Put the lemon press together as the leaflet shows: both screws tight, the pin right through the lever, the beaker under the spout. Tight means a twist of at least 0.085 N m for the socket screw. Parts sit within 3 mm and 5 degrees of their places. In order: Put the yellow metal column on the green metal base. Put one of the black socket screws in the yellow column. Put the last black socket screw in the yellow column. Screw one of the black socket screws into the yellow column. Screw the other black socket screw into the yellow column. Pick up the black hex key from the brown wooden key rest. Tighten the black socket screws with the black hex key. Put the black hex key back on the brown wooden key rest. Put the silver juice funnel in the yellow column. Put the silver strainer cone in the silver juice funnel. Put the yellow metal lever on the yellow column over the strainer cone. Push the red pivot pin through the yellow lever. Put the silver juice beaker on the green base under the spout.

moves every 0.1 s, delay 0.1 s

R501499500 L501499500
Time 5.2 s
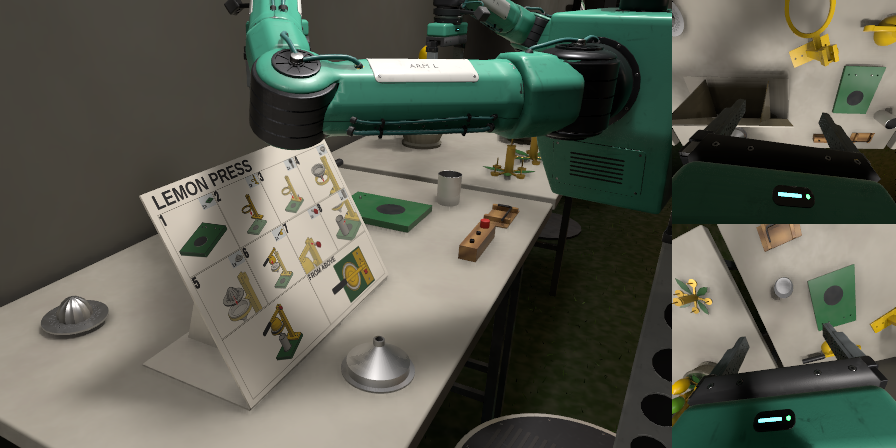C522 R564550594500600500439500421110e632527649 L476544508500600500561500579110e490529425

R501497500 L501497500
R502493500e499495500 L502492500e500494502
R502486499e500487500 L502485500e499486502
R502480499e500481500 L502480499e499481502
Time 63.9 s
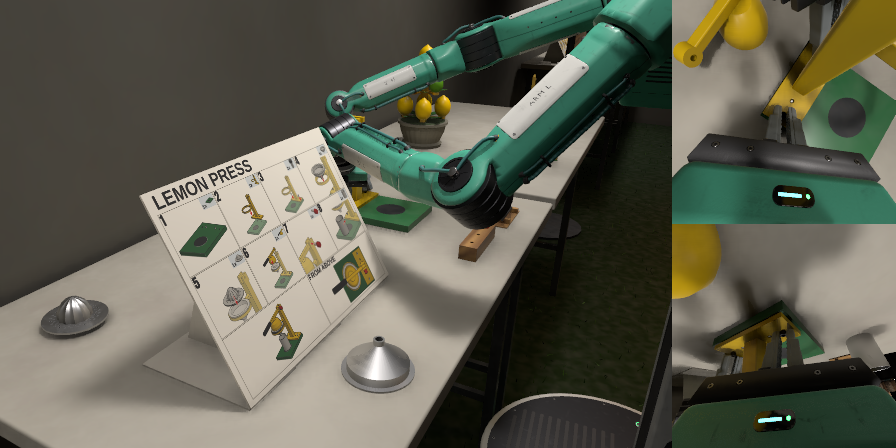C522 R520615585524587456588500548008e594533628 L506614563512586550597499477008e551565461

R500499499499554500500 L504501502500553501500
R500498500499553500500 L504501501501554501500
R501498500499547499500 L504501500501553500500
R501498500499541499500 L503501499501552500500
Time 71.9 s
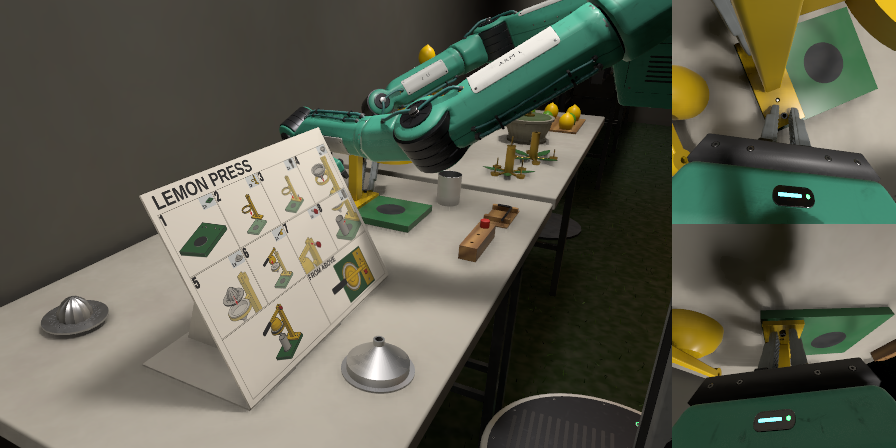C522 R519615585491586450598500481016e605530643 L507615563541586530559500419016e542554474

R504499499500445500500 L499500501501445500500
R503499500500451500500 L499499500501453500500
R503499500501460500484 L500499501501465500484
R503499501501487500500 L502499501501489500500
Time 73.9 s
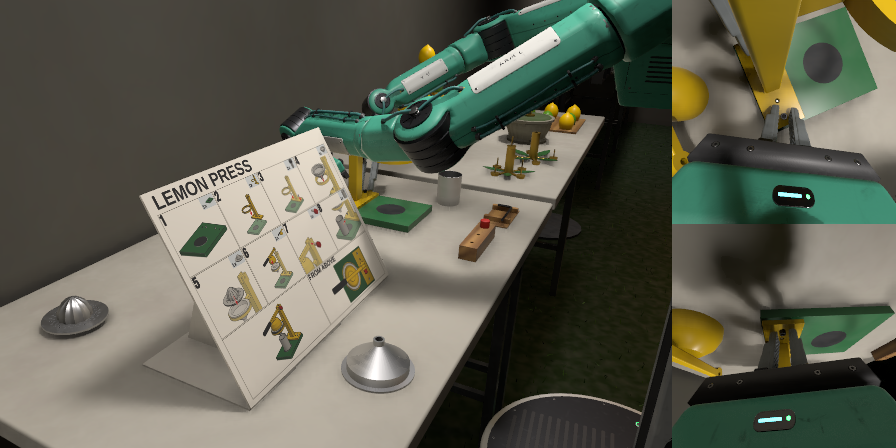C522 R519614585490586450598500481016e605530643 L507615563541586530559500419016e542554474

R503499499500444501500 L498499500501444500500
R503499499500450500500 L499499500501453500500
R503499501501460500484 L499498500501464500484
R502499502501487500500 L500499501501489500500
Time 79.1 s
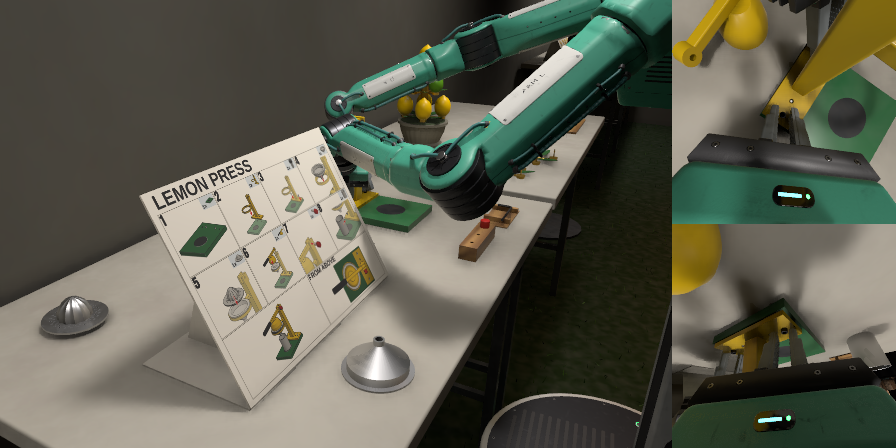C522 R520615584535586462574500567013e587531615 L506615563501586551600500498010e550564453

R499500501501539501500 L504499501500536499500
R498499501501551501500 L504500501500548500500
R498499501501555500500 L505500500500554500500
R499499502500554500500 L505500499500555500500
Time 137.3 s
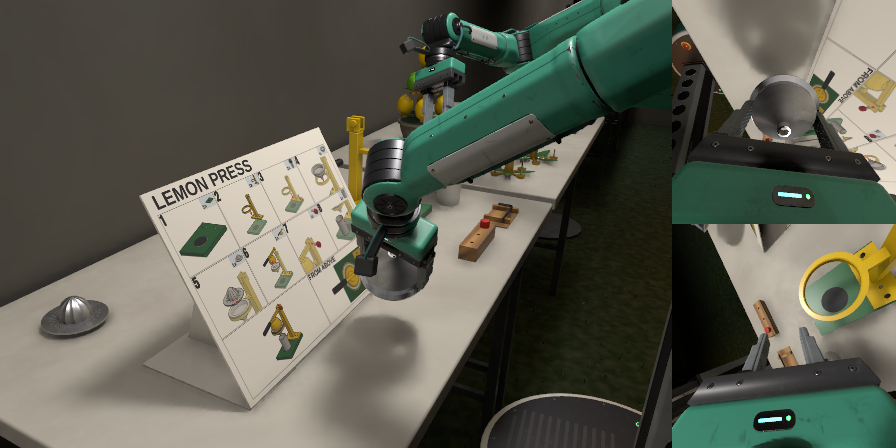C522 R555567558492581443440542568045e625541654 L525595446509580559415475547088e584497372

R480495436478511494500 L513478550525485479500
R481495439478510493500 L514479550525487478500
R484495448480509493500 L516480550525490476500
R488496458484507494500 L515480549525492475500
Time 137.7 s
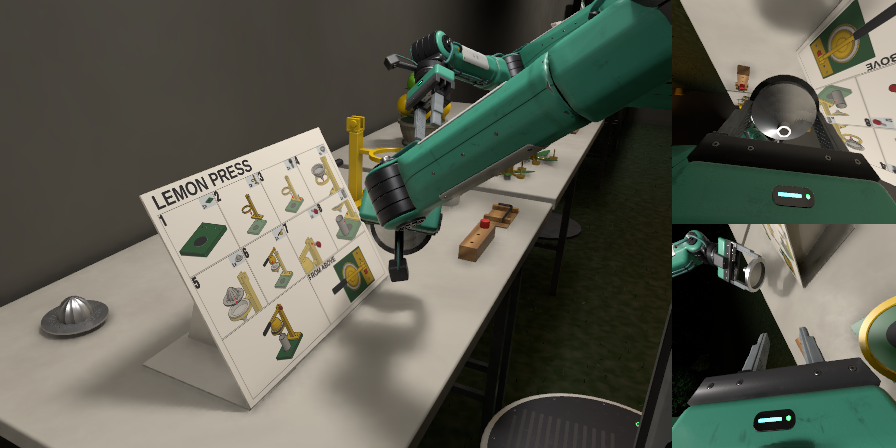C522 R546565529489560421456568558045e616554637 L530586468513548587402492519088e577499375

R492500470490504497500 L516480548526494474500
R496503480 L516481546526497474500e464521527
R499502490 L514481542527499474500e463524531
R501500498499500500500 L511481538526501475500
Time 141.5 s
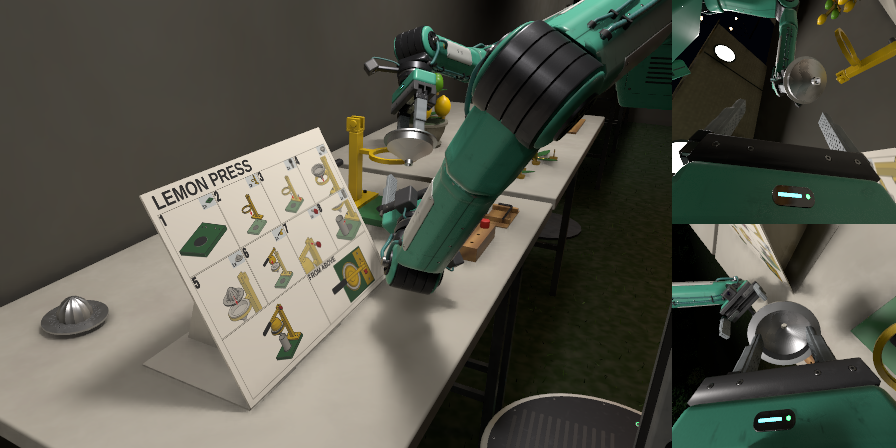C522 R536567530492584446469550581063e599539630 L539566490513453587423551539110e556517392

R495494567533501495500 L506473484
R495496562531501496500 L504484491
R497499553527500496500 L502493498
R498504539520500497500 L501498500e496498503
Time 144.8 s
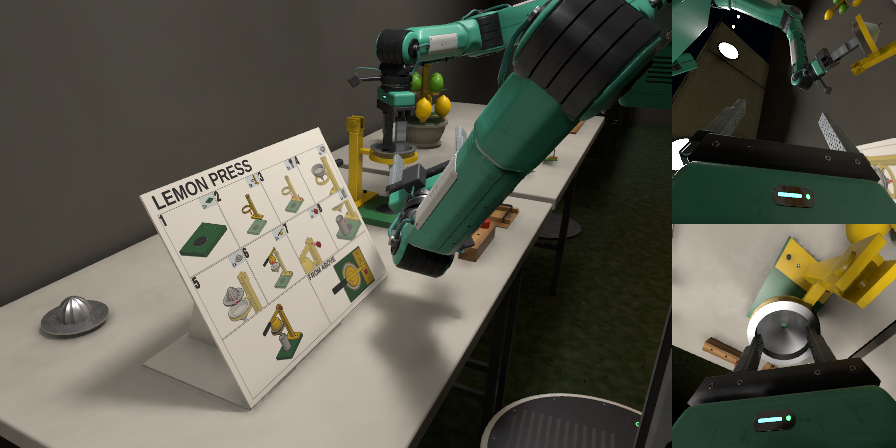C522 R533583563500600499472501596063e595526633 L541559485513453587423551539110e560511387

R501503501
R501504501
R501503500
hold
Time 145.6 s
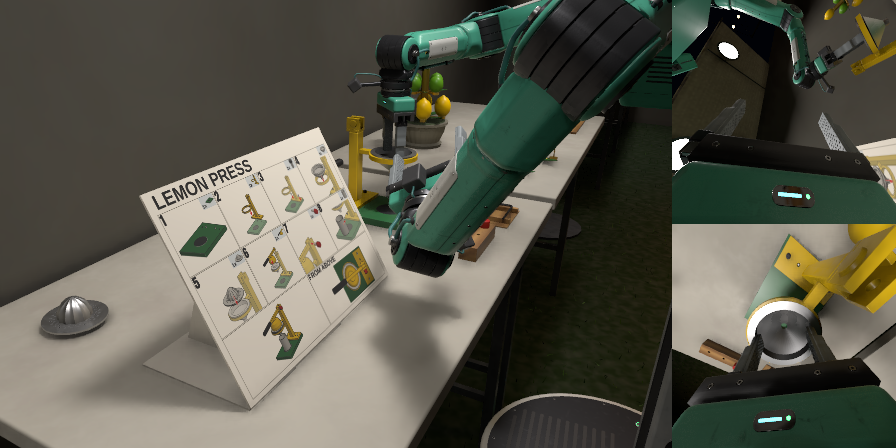C522 R533585563500600500472500596055e595527633 L541559485513453587423551539110e560511387

R501499501
hold
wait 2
R502498500
hold
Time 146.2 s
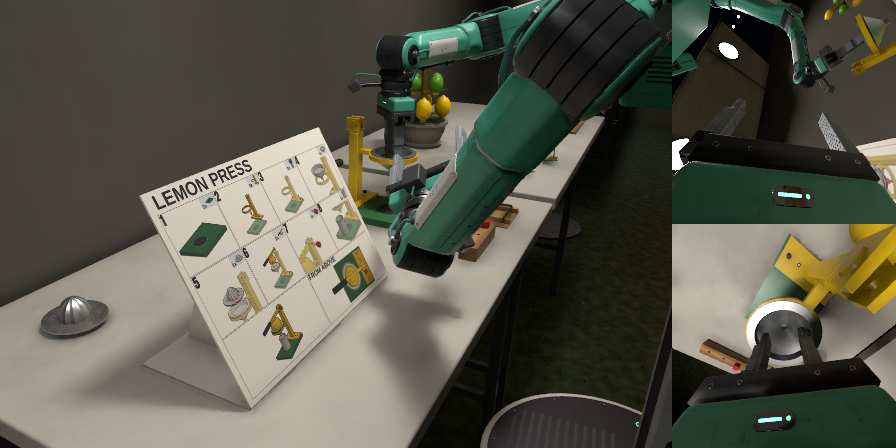C522 R533585563500600499472501596040e595527633 L541559485513453587423551539110e560511387

hold
R501498501
hold
hold
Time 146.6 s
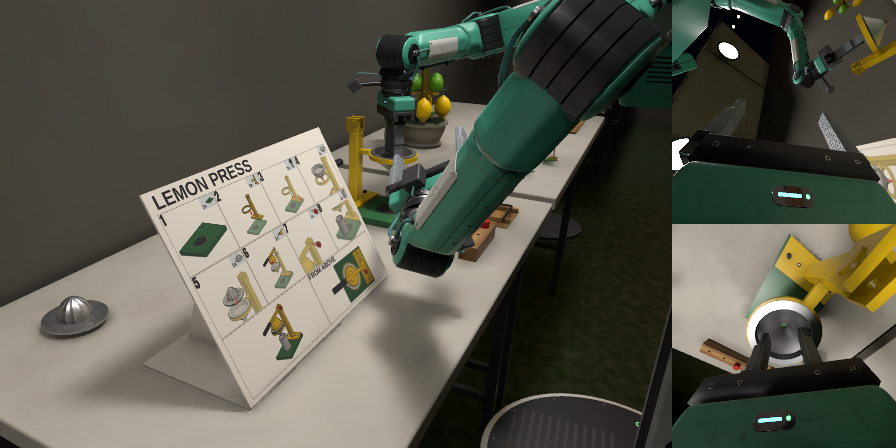C522 R533585563500600499472501596040e595527633 L541559485513453587423551539110e560511387

R502491501 L501488502
R503482502 L500474503
R506479505 L501458503
R510482510 L502446502
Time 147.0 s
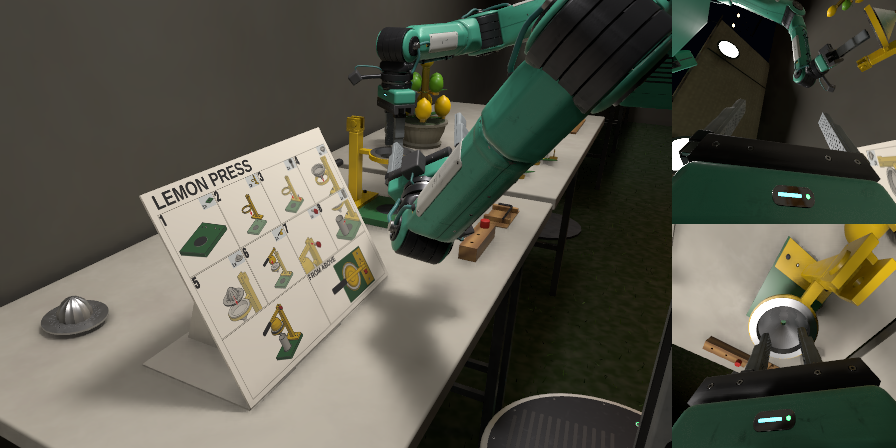C522 R533580563500600499472501596040e595525634 L540552486513453587423551539110e562509385

R518484521 L503440501
R526485532 L503439500
R532487540 L503440500
R535488545 L503445499
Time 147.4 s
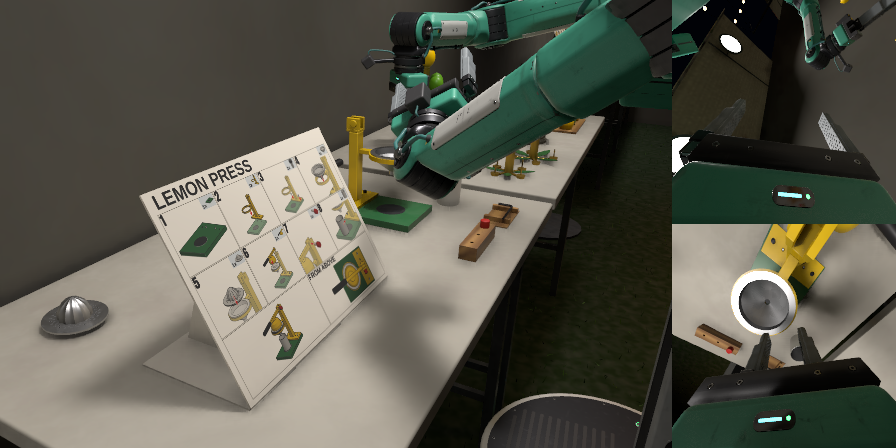C522 R542573574500600499472501596040e601522643 L540525486513453587423551539110e575500376

R537488546500500500500 L503458498
R538488548 L503472497
R537488548 L503486498
R535488547
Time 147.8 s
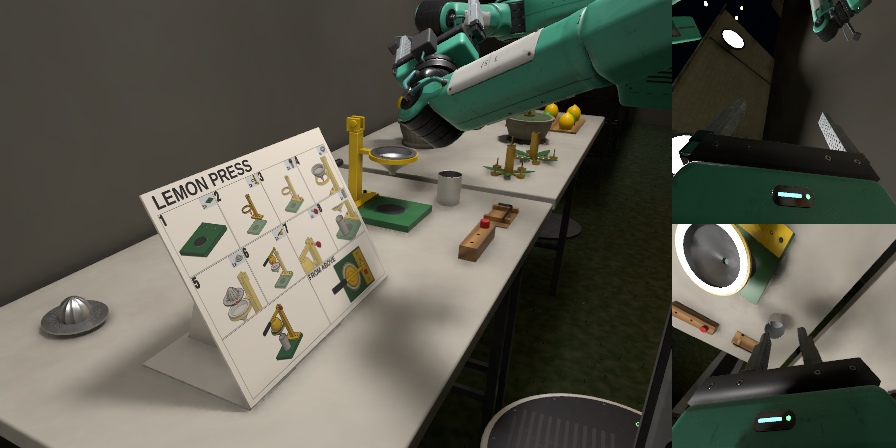C522 R558568595499600499472501596040e620518660 L541510485513453587423551539110e586495371

R534489544 L501499500
R530491538
R523494528
R515496519501500500500
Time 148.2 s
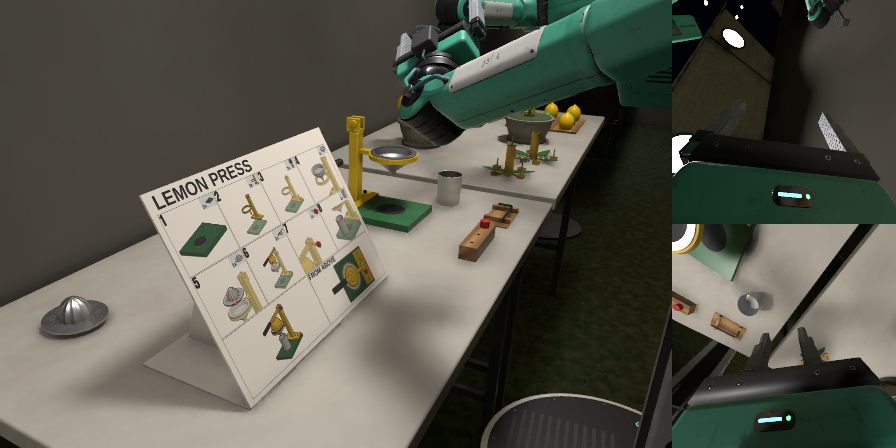C522 R571564613499600499472501596040e641514672 L542509485513453587423551539110e586495371

R507498510
hold
hold
hold
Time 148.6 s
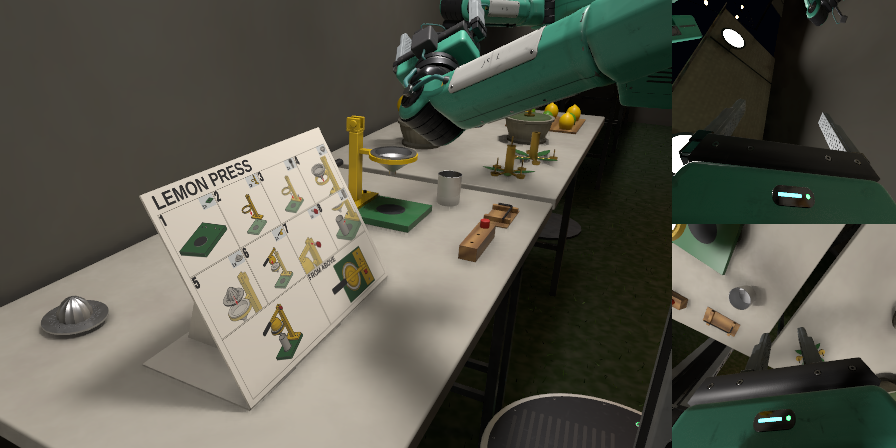C522 R573563616499600500472500596040e647512674 L541509485513453587423551539110e586495371

R502499500
hold
hold
R502500500
hold
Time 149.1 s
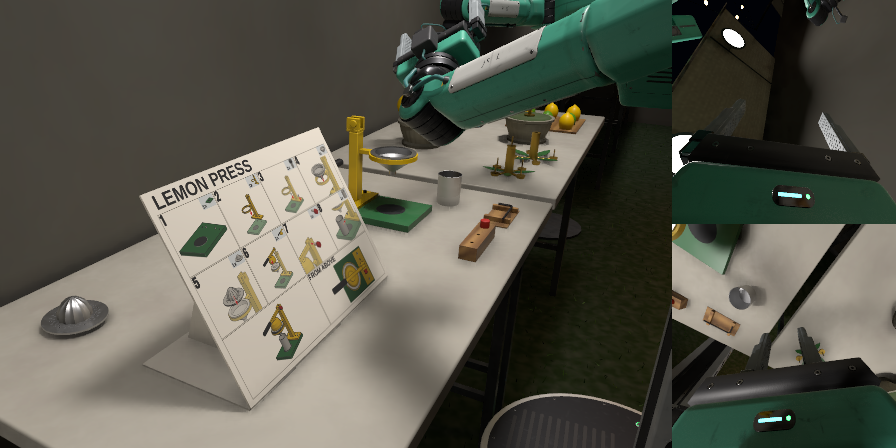C522 R573563616499600500472500596040e647512674 L541509485513453587423551539110e586495371

hold
hold
B501503496
B503513484
B505527468
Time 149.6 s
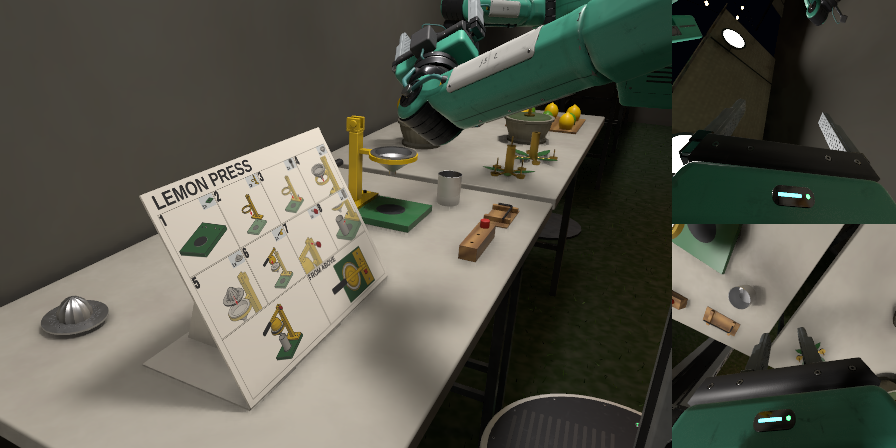C522 R574563617499600500473500596040e648513673 L541509486514453587423551540110e585495371

B508539454
B511547444
B513553437
B513554435
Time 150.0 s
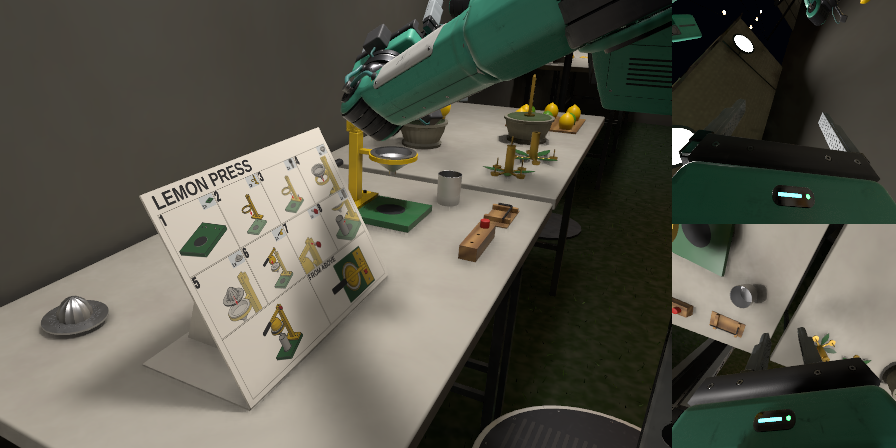C522 R579563614499600500488500599040e659513661 L526509490527453584430551551110e557495370

B513553435
B511547442
B509538454
B506526469
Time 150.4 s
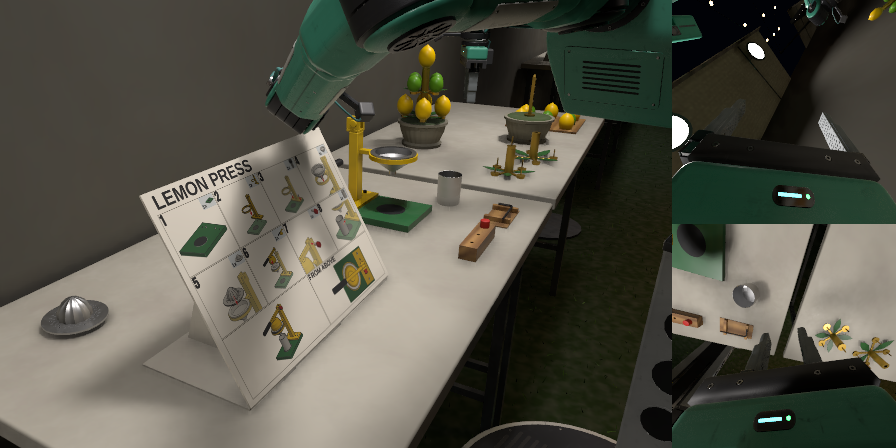C522 R584563610499600500507500600040e672513641 L509510498542453578441551563110e516495375

B502512485
hold
hold
hold
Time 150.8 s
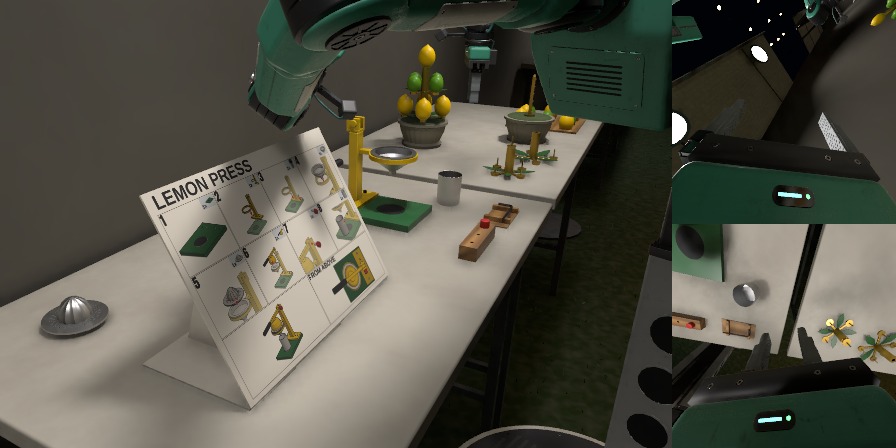C522 R586563610499600500511500599040e676512635 L507509501545453576443551565110e504495378

hold
hold
hold
hold
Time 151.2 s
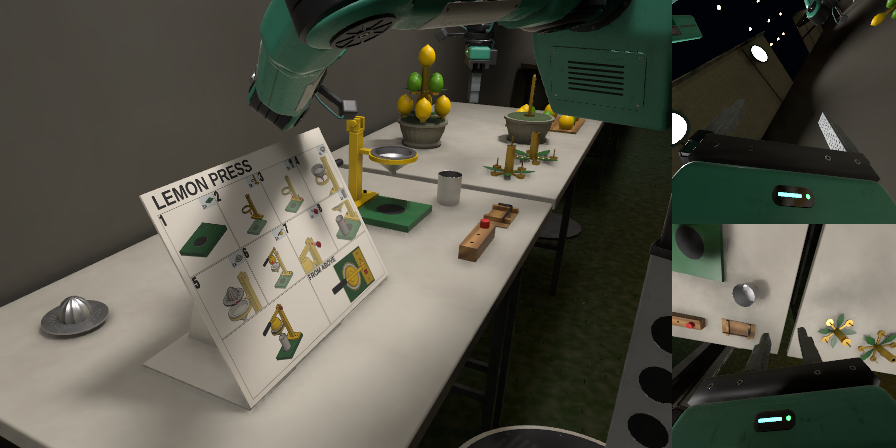C522 R585564610499600500511500599040e676513635 L506509500545453576443551565110e505495378

hold
hold
L494506497498500502500
L485514493495499505468
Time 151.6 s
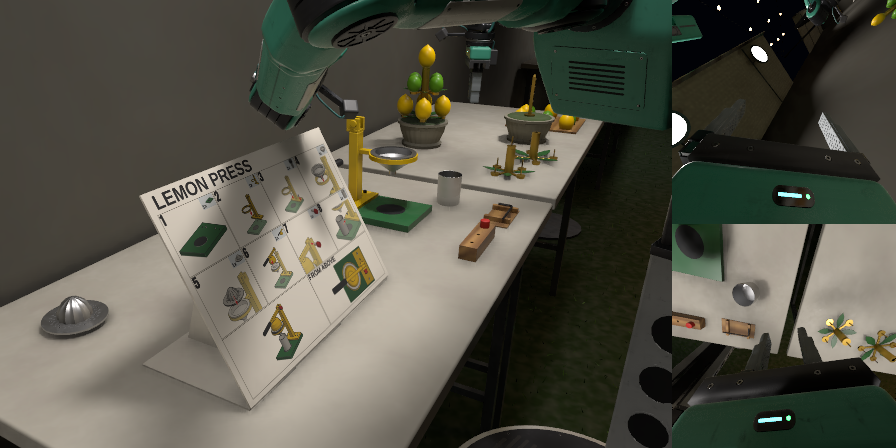C522 R586563610499600500511500599040e676512635 L506510500545453576443551565110e505495378

L476523488491499509500
L469530485488499512500
L462536483485498515500
L458540483483498517500
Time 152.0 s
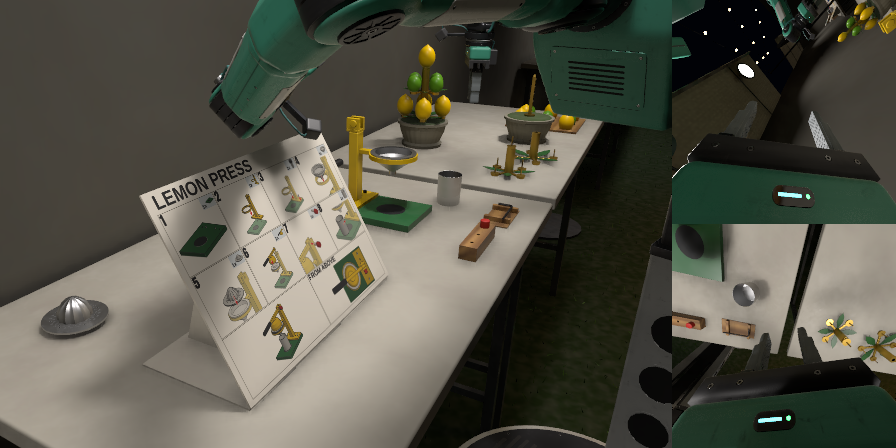C522 R586563610499600500511500599040e676512635 L494521495549473583435551556078e506494376

L456542482482499517500
L455543481482500517500
L455543479483500517500
L456541479484501516500
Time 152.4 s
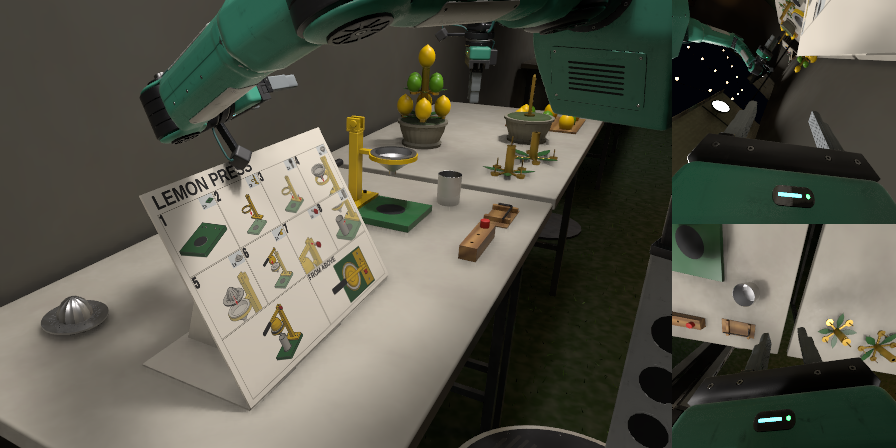C522 R586563610499600500511500599040e676513635 L474540486551508586422545542078e504494378

L456540479484501515500
L456540480484501516500
L456539480484502516500
L455538479484502515500
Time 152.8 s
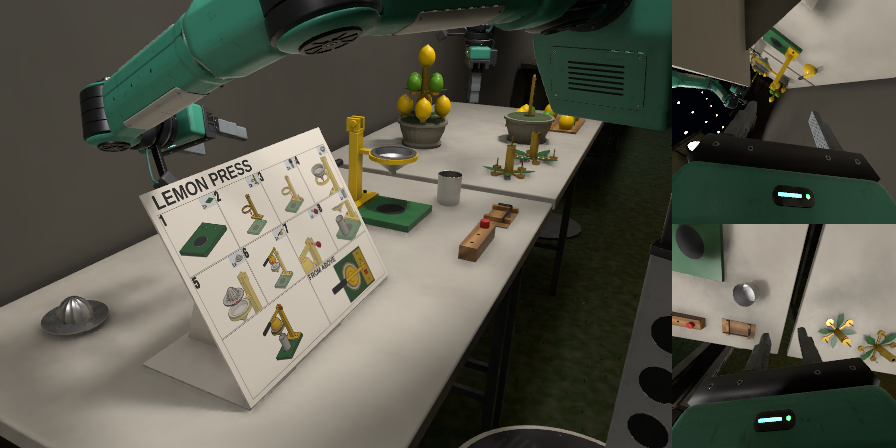C522 R586563610499600500511500599040e676512635 L453559476547540579413535534078e499497384

L455538477483502516500
L455539476482503516500e483507525
L455539476481504517500e480507530
L454538476480505518500
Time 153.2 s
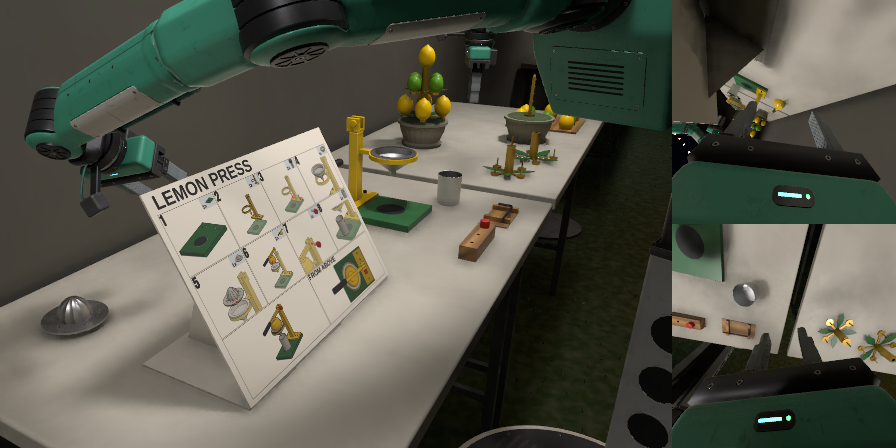C522 R586563610499600500511500599040e676512635 L433576465537568563407523530078e491501393

L454539476478505518500
L452540476475506519500
L455536477474506519500
L459530479474506519500
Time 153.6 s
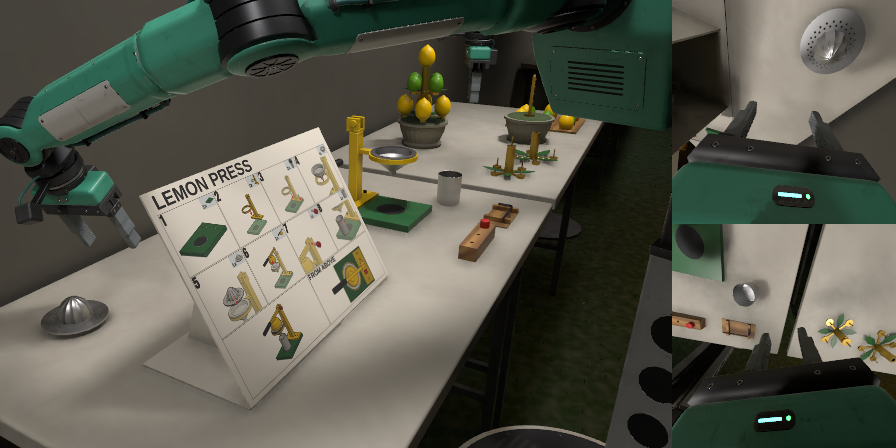C522 R586563610499600500511500599040e676512635 L411594454520593532406509532078e483505408

L468522483478506516500
L476517488483505512500
L487514493490503507500
L495512498495501504500
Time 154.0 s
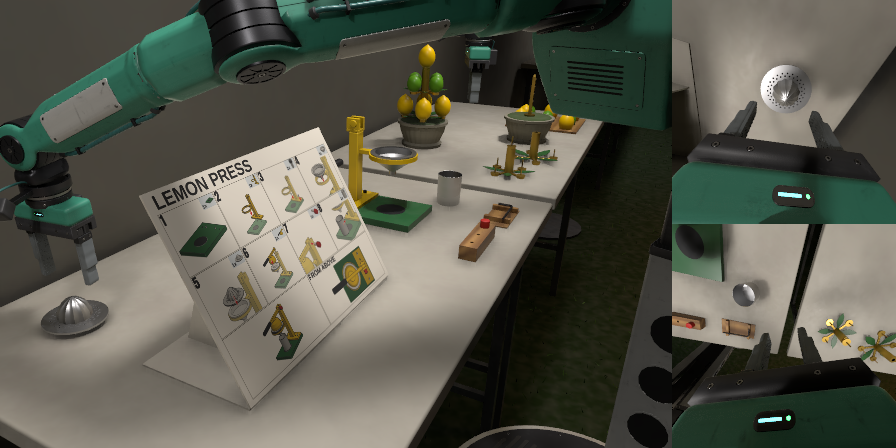C522 R586563610499600500511500599040e676512635 L398604447502600503407501538078e479509421

L500507500
hold
hold
hold
hold
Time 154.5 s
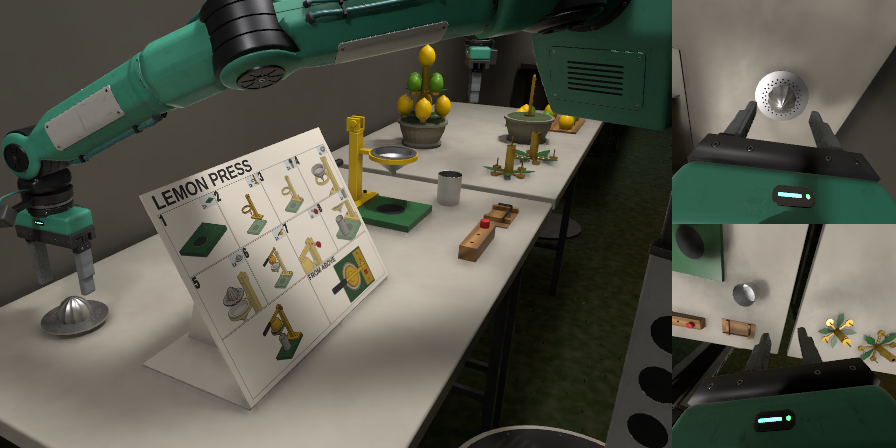C522 R586563610499600500511500599040e676512635 L397607447500600500408500538078e478511423

hold
hold
L502498501
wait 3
L503506499
L504514498
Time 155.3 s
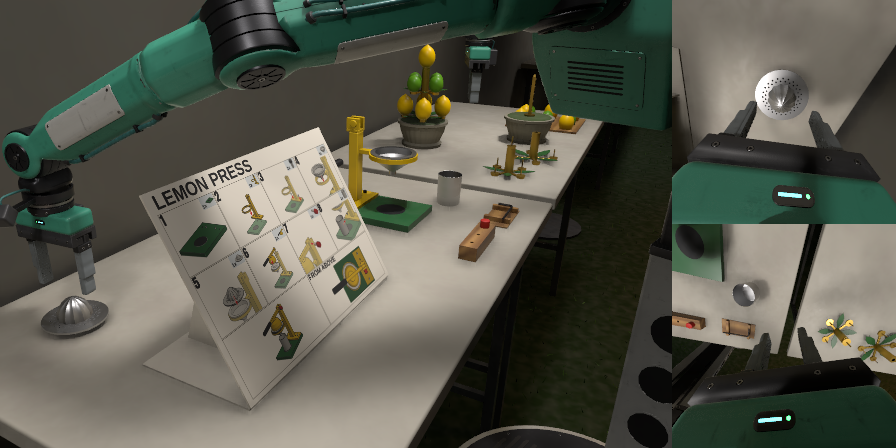C522 R586563610499600500511500599040e676512635 L397607447500600500408500538078e478511423

L504519499
L503521499
L502518500500501500500
L502512500
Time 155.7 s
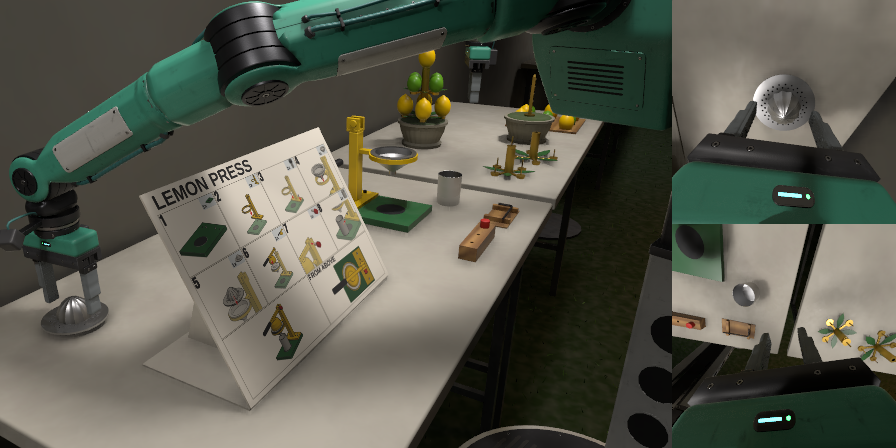C522 R586563610499600500511500599040e676512635 L398617446500600500408500538078e479517427

L502506500
hold
L502498499
L502498499500500501460
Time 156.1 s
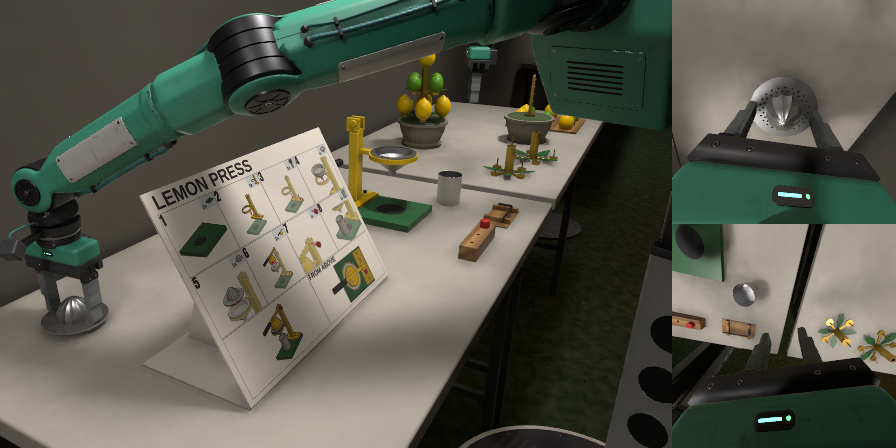C522 R586563610499600500511500599040e676512635 L398619446501600500408500539078e479520430

hold
hold
hold
hold
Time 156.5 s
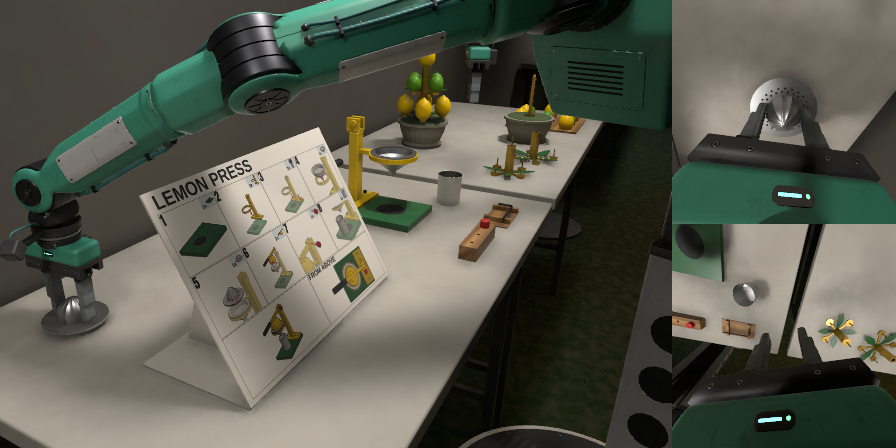C522 R586563610499600500511500599040e676512635 L398619446500600500408500539051e479519429

hold
L501488500e497492501
L502480502
L509480509500498500500
L519485519500497499500
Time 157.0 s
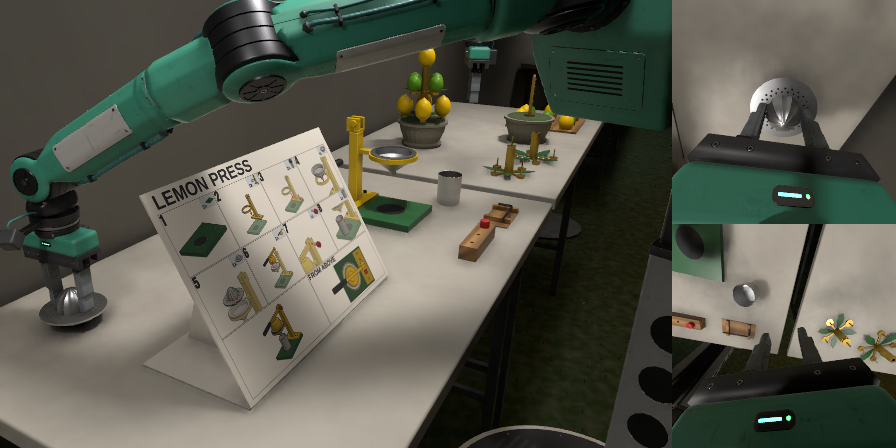C522 R585563610499600500511500599040e676513635 L398615447500600500408500538051e478515427

L529484531500495500500
L538483540500494500500
L545482544500494500500
L547481544500494499500
